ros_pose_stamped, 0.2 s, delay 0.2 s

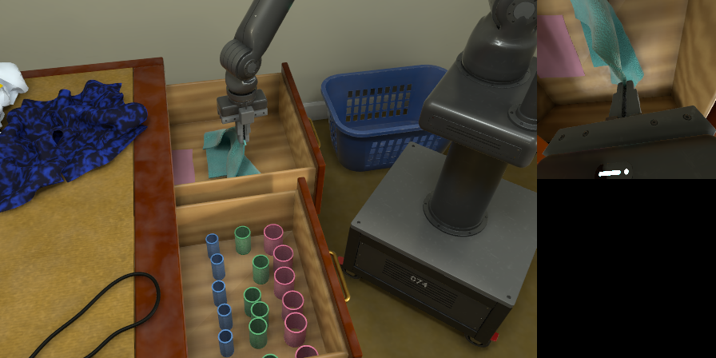R 492 434 137, 1 1 -100, -60 -80 -1, 4. Camera -87 1171 977, 39 -57 -73, -83 -56 0
pose: {position: {x: 0.4919, y: 0.4344, z: 0.1368}, orientation: {x: -0.948, y: 0.317, z: -0.003, w: 0.005}}
gripper: {position: 0.0037}

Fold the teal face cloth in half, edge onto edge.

pose: {position: {x: 0.4679, y: 0.4046, z: 0.1731}, orientation: {x: -0.986, y: 0.169, z: -0.002, w: 0.005}}
gripper: {position: 0.0000}
